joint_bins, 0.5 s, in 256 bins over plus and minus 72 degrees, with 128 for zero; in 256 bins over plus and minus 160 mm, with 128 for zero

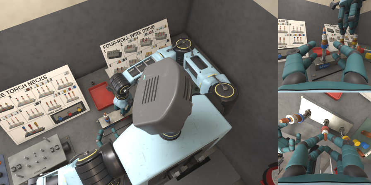R joints 81 14 -92 110 -100 89 -19, 338 29 175, 0 0 -100, 43 -90 0, 3, tips 18 -8 131, 19 12 131, -19 5 130, -19 -6 130. L joints 29 55 -121 110 -101 -92 -140, 290 151 119, 90 -38 22, -39 -92 0, 42, tips 19 29 131, 19 -30 132, -19 -29 131, -19 29 131. Torso joints 784. Base. Camera -88 165 1079, 45 -23 -86, -49 -87 -2

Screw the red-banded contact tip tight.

125 124 131 123 126 131 187 0 128 128 128 128 128 128 128 128 128 128 128 128 128 128 128 128 128 128 128 96 128 128 128 128 128 128 128 128 128 128 128 128 128 128 128 128
